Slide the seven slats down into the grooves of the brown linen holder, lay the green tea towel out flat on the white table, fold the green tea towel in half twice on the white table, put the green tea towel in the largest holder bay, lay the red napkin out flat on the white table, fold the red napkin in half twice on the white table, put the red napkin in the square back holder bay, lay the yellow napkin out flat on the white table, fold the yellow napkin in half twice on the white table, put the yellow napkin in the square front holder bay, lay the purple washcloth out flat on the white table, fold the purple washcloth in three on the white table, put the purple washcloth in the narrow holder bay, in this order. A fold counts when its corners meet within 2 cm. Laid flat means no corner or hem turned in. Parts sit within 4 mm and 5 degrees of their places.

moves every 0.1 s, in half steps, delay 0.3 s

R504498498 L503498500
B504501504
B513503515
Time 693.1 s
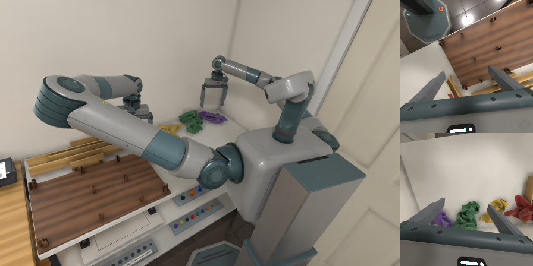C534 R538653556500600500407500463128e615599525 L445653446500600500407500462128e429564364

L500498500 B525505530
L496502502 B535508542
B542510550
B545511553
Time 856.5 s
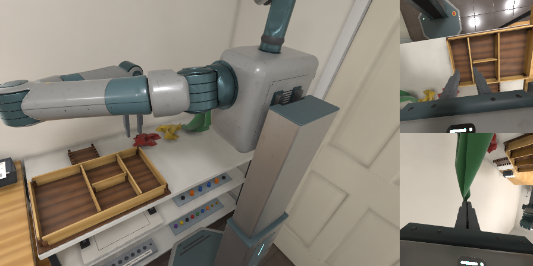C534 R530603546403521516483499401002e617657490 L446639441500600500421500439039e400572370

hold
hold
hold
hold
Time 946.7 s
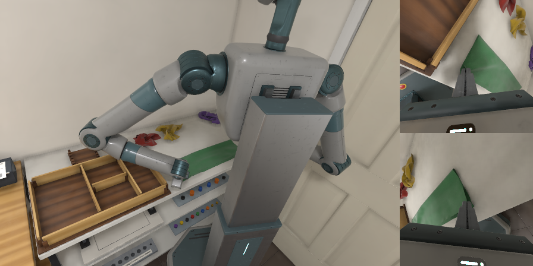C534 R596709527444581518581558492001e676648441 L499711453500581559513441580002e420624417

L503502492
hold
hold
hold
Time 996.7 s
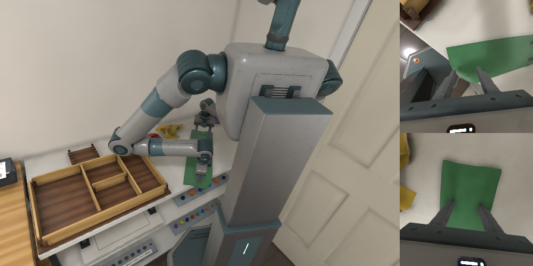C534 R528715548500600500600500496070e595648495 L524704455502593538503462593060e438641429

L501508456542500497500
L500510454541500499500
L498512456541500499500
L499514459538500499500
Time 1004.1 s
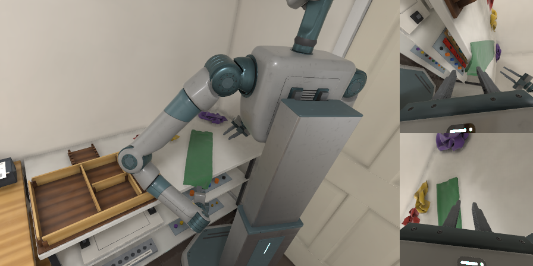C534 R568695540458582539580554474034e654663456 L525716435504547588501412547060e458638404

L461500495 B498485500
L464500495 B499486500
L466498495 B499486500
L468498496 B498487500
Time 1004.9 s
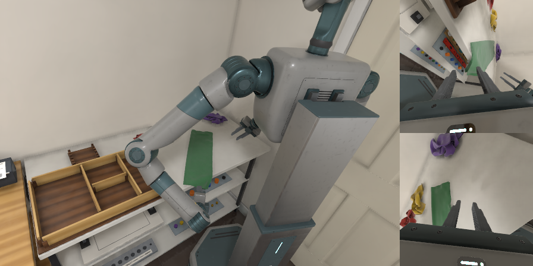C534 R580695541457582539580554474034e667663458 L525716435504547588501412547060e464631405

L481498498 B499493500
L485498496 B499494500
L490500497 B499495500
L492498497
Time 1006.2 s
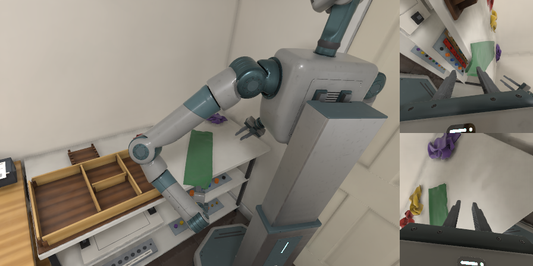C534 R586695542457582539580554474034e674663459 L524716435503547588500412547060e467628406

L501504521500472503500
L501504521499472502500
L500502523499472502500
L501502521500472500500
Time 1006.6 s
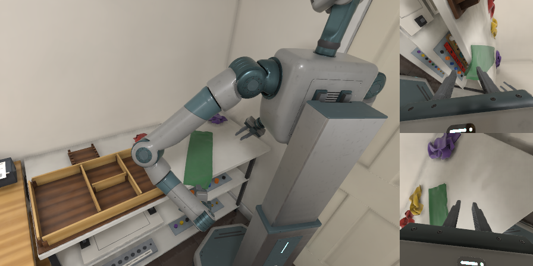C534 R586695542457582539580554474034e674663458 L524716438493547588495411546060e470630406

L501502521502472501500
L500502520502476501500e524518488
L499502522502480501500e517512485
L494500521500486500500
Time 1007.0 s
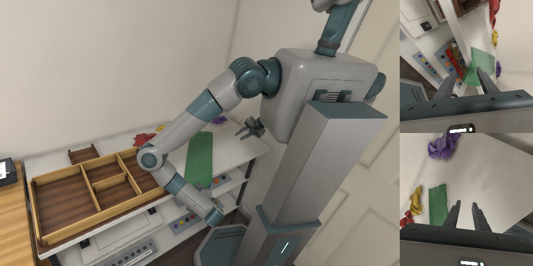C534 R586695542457582539580554474034e674663459 L524717442478547586488412545060e474634405

L493498522500490500500
L490498523500492500500
L489498524500494500500
L491498526500494500500
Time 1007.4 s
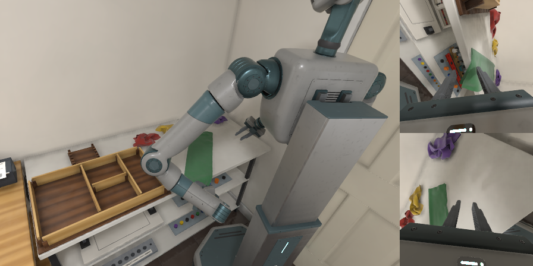C534 R586695542457582539580554474034e674663459 L523718445468546583483411543060e477637403

L492498524500494500500
L493498520
L495498514500496500500
L497498508
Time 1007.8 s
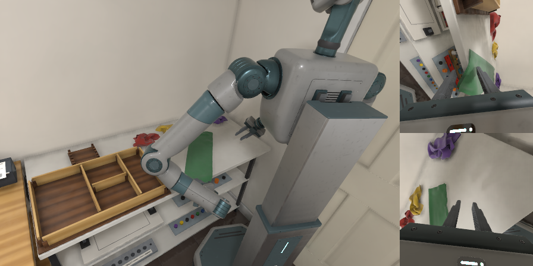C534 R586695542457582539580554474034e674663459 L521718450464547581481411542060e477637404

hold
hold
hold
hold
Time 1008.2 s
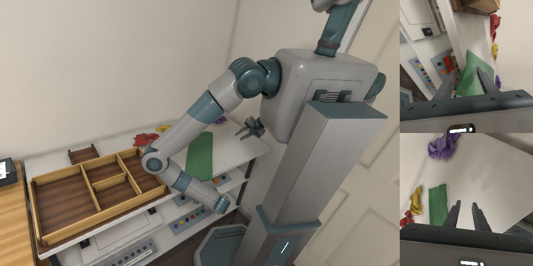C534 R586695542457582539580554474034e674663459 L520718453462547580480412542060e476637405

L503498500
L504498501
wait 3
L501496498
L501492498
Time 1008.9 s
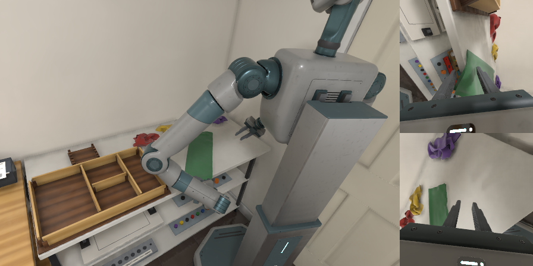C534 R586695542457582539580554474034e674663459 L520718453462547580480412542060e477637406

L501486498
L501482498
L502478497
L502478497502500501503
L504478498
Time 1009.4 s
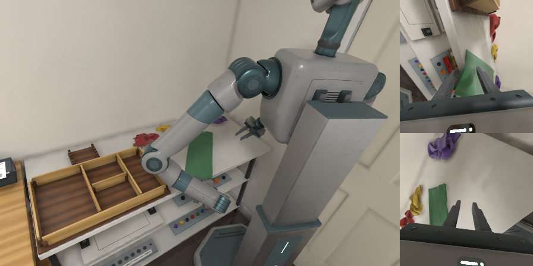C534 R586695542457582539580554474034e674663459 L520717453462547580480412542060e476637405

L504478498500500500494
L504478495
L505478494500500500493
L505480494
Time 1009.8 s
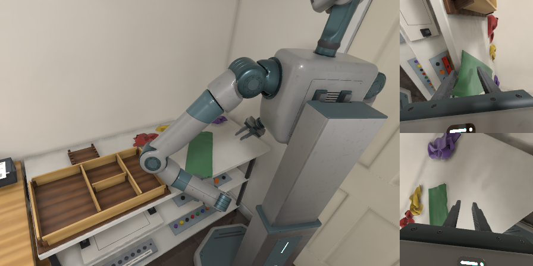C534 R586695542457582539580554474034e674663459 L520713453462546580480411542063e475635405

L505478494502500501497
L504478495
L504478498
L504482498e497494488
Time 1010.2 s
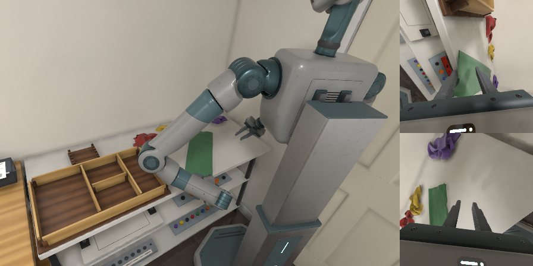C534 R586695542457582539580554474034e674663459 L520710452462547580480412542055e474634404

L504486501e498494483
L503490500e499496484
L504494498500500500503
hold
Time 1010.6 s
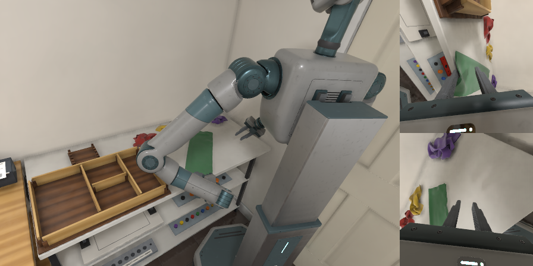C534 R586695542457582539580554474034e674663459 L521707452462547580480411542052e473633403

hold
hold
L501498498500500500503
L501498498500500500503
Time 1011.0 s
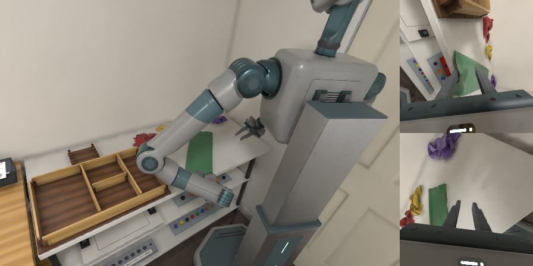C534 R586695542457582539580554474034e674663459 L521706452462547580480412542052e473633401

L501498498500500500495
hold
hold
hold
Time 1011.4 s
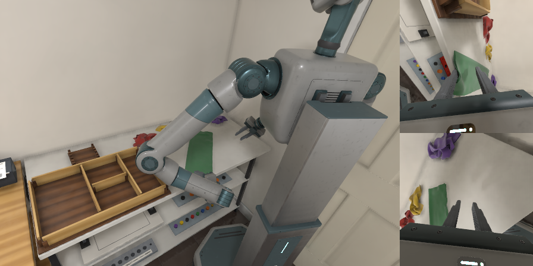C534 R586695542457582539580554474034e674663459 L521706452462547580480412542055e473633401

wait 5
L504498501502504501503
L506500502502510501496
L508500503500516500500
L508500506500522500493
L510500507500526500500
L512500507500528500500
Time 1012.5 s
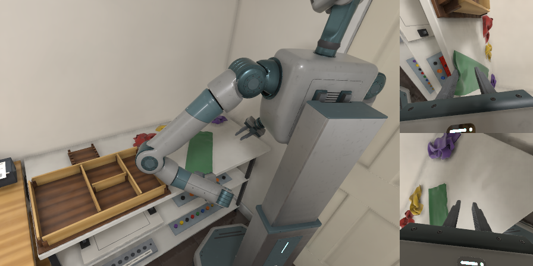C534 R586695542457582539580554474034e674663459 L521706452463546580480411542050e472632401

L512500507500528500497
L512500507500528500494
L514502505500528500500
L514502505500530500497
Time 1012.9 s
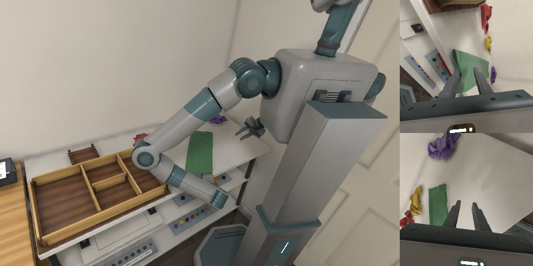C534 R586695542457582539580554474034e674663459 L522706453475546585487411544043e469629403

L515504504500530500500
L513502503500528500500e478476519
L510502503500524500500
L509502502500518500500
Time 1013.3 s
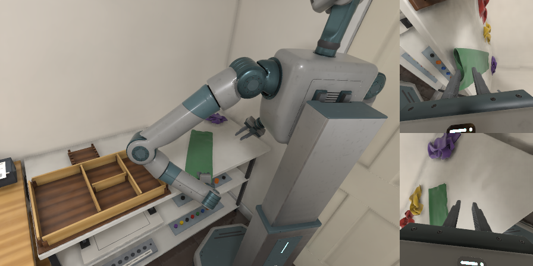C534 R586695542457582539580554474034e674663459 L524707455489546588494411546034e464624404

hold
L506500499500506500503
L504498498500502500503
L503498500500500500497
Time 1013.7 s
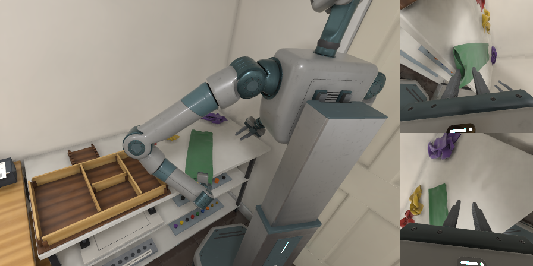C534 R586695542457582539580554474034e674663458 L526707456502546589501411546034e461621407

hold
hold
hold
hold
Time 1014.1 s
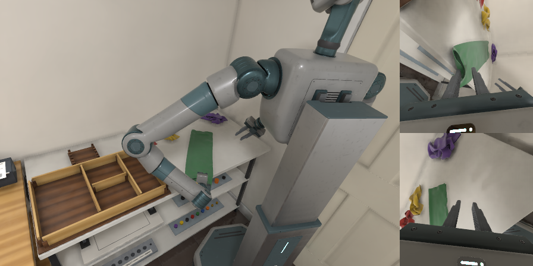C534 R586695542457582539580554474034e674663458 L526707456504546589502411546032e461620407

hold
L502502497500500500492
L502504494500502500485
L502506494
L502508494500500500493
L501508496
L499508494500500500496
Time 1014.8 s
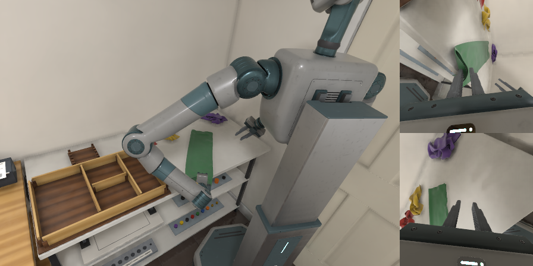C534 R586695542457582539580554474034e674663458 L526708455504546589501411546017e461621407

L499508494
L502506494
L502504494
hold
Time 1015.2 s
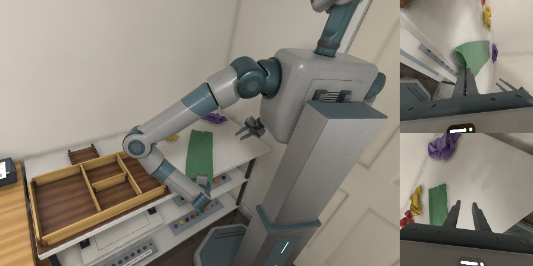C534 R586695542457582539580554474034e674663458 L526709455504546589501411546003e461621407

L501500498
L503498500500500503495
hold
hold
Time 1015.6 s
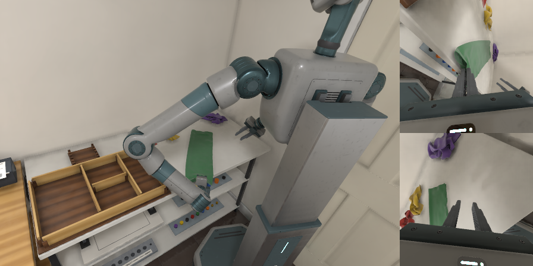C534 R586695542457582539580554474034e674663458 L526711454504546588501411546003e462622407

L501498498500500500500
hold
hold
hold
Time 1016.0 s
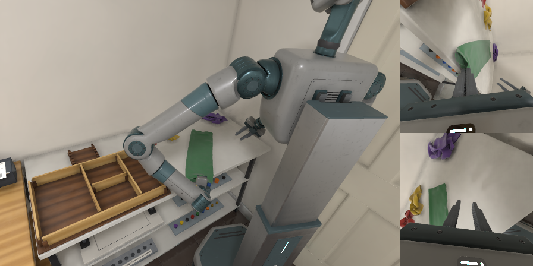C534 R586695542457582539580554474034e674663458 L526711454504546588502411546003e462622407

L502492497
L502482494
L500468490
L498454489
L501448496
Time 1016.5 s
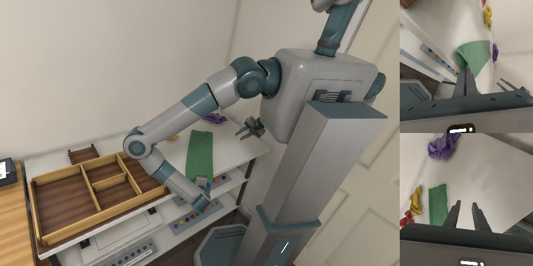C534 R586695542457582539580554474034e674663458 L526710454504546588502411546003e462622407

L502444504e479470501
L505444514
L504444521501500498500
L505446526
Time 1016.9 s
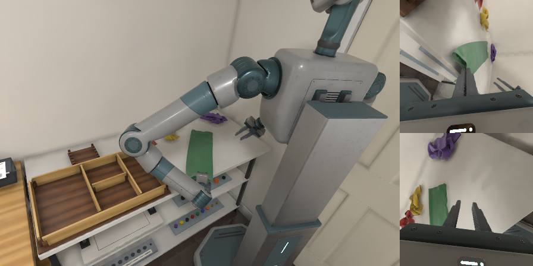C534 R586695542457582539580554474034e674663458 L526703453504547588502412547003e459618405

L505448529
L505450534
L503452535
L505452536
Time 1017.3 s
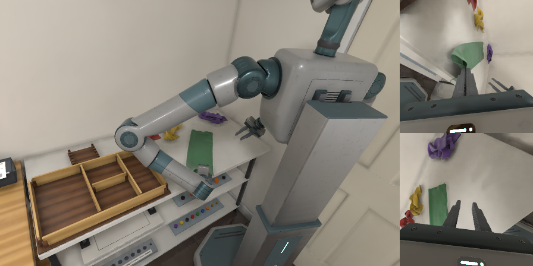C534 R586695542457582539580554474034e674663458 L526694456504547588502412547003e456613406

L506454535
L505462529
L504470521
hold
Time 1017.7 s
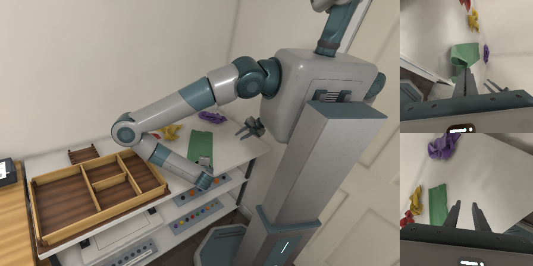C534 R586695542457582539580554474034e674663458 L526686463504547588502412547003e453608407

L502490504
hold
hold
hold
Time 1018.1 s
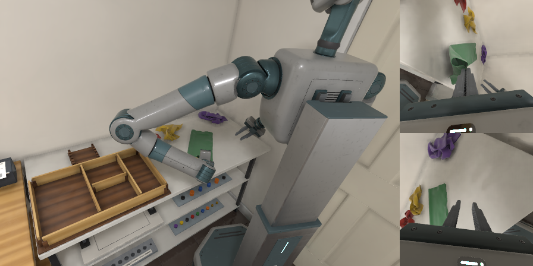C534 R586695542457582539580554474034e674663458 L527682466504547588501412547003e452606407

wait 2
L504494505
L503488512502500501500
L503478525e496494515
L503470535504500501500
L504464544506500499500
L505462549507500500500
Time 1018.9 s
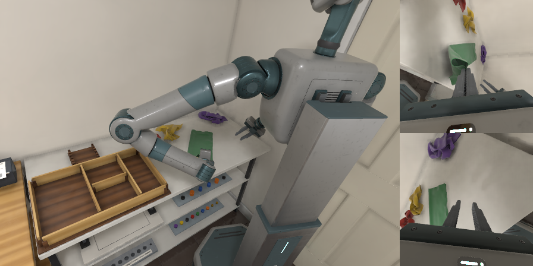C534 R586695542457582539580554474034e674663458 L527681467504546589502411546003e451606408

L506462552
L507462553506500499500
L505466556
L506468558
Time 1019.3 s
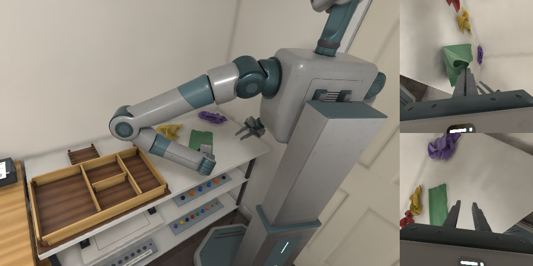C534 R586695542457582539580554474034e674663458 L527676474504544590502410544003e450604410

L505472559503502500500
L506474558e497500530
L508476559502500501500e499502534
L508478559e500504536
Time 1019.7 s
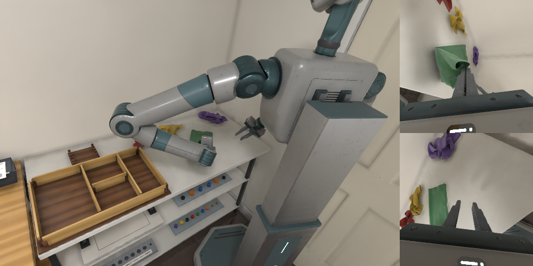C534 R586695542457582539580554474034e674663458 L527670484504542591501409542003e450603413

L508482562e502502537
L507486560497500500500e501502538
L505490562494500501500
L505492562492500501500
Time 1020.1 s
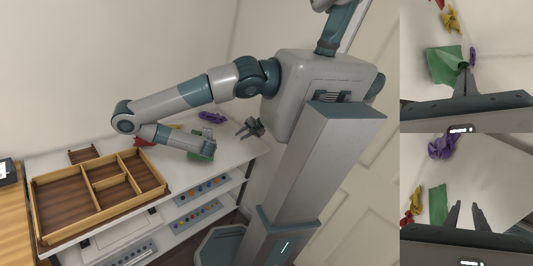C534 R586695542457582539580554474034e674663458 L528666494504541591502409541003e449603418

L507496563492500501500
L507498563490500500500
L505502562486500502500
L507506560482500501500
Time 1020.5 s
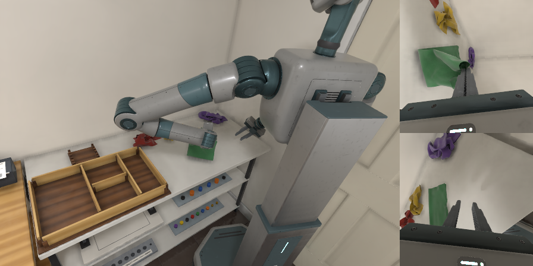C534 R586695542457582539580554474034e674663458 L528665505504544590502410544003e449604425

L508510559476500502500
L506514558472500501500
L506516555469500501500e505476579
L504516554468500503500e507474583
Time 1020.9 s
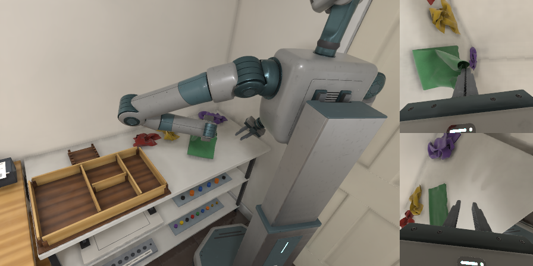C534 R586695542457582539580554474034e674663458 L529666516504550586502413550003e450604433

L504516551466500505500
L504518548465500503500
L504520544465500503500
L506522542463500502500
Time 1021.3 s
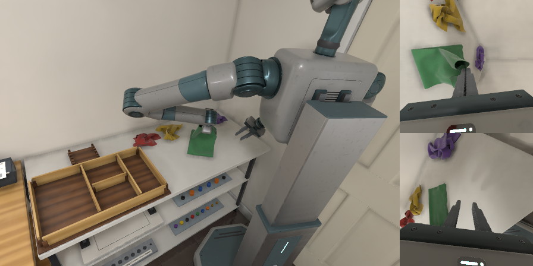C534 R586695542457582539580554474034e674663458 L529669525504564577503423564003e451601445

L507522540463500502500
L505522539463500502500
L505522539463500502500
L505522539463500502500
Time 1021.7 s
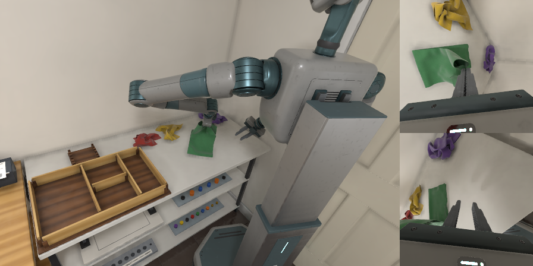C534 R586695542457582539580554474034e674663458 L530672534502578562504437578003e453597458

L505524539465500503500
L507526540465500503500
L506528542465500503500
L504530544466500502500e552484577
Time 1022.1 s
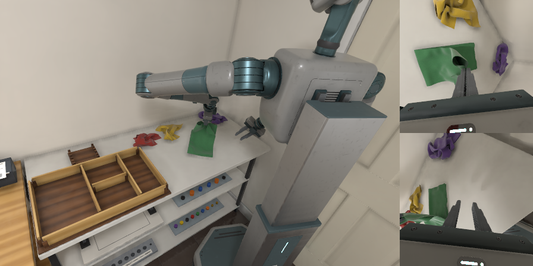C534 R586695542458582539580554474034e674663458 L530676540502588547504453588003e457593471

L504532544466498502500e556488575
L504530544466498502500e563496573
L506528542466500502500
L505526539468500503500
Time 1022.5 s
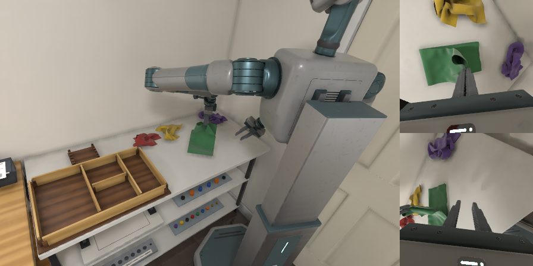C534 R586695542458582539580554474034e674663458 L530681547501596527505473596003e464591484

L506520532476500502500
L505514524482500501500
hold
hold
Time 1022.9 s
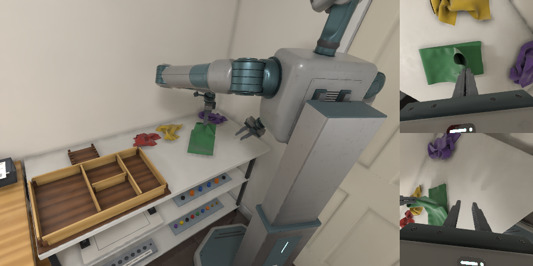C534 R586695542457582539580554474034e674663458 L531687554500600507505493600003e475590495

hold
hold
hold
hold
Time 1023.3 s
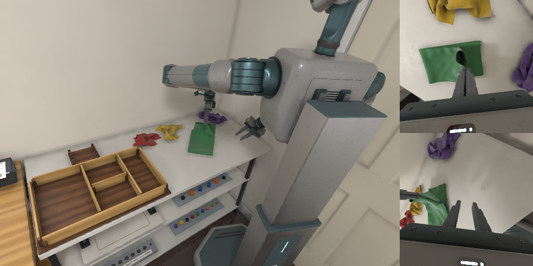C534 R586695542457582539580554474034e674663458 L531690558500600497505503600003e480591500

hold
L500504503497500500500
L500510507496500502500
L501520516492500501500
L500530523490500503500
L501536526489498502500
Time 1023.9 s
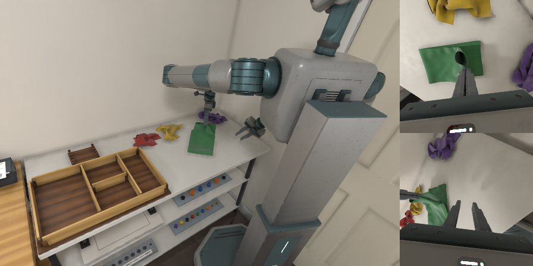C534 R586695542457582539580554474034e674663458 L531690559500600497505503600003e480591500

L499540527489498502500
L499540524489500502500
L499542524489500502500
L500544523488500503500
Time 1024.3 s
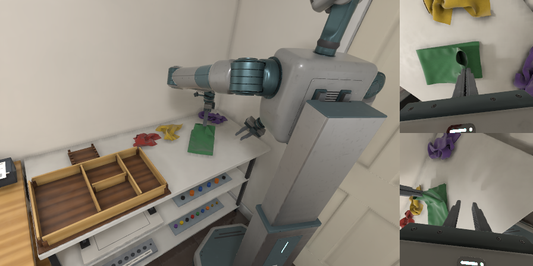C534 R586695542457582539580554474034e674663458 L531695562499600491505509599003e487594504

L500544520488500503500
L501534516489500502500
L500524510
L502514504497500500500
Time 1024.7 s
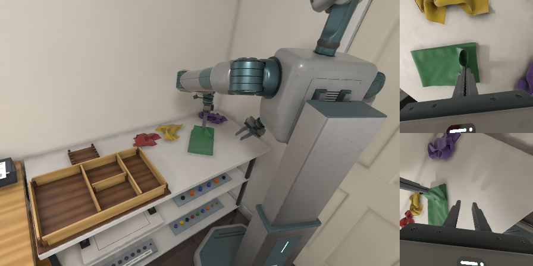C534 R586695542457582539580554474034e674663458 L530702567499599483504517598003e498599508

hold
hold
hold
hold
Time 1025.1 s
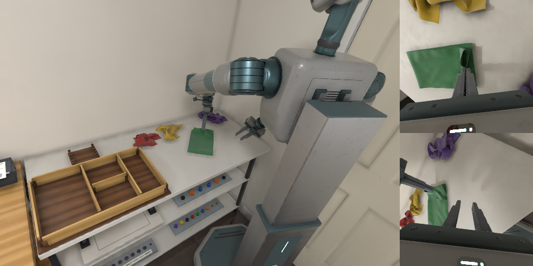C534 R587695542457582539580554474034e674663458 L531707569499598478504522597003e508603511

hold
L500496497
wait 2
L500496497
hold
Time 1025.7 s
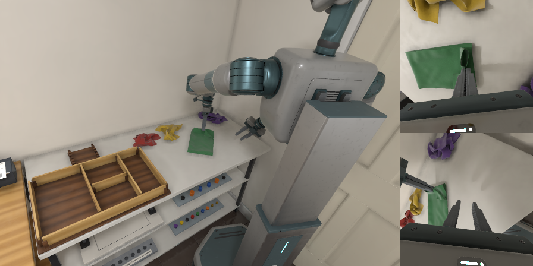C534 R586695542457582539580554474034e674663458 L531708569498598478504522597003e508603512

hold
L499500502
L496504505497500500500
L497512508496500499500
L497516508494500501500
L496518505
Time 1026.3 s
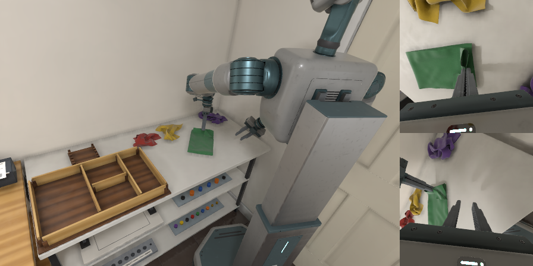C534 R586695542457582539580554474034e674663458 L530708569498598478504522597003e508603512

L500514500497500500500
L500508497
hold
hold
